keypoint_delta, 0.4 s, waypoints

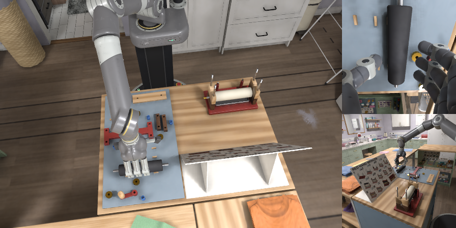R -168 961 400, 2 100 -8, 12 -8 -99, 60, tips 0 -43 176, 30 41 178, 0 40 178, -30 41 178. Base. Camera 1055, -3 84 54, 100 4 0

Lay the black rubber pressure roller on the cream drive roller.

R501549503498500501499498492t500500500i500500501m500500501r500500501 B500500500
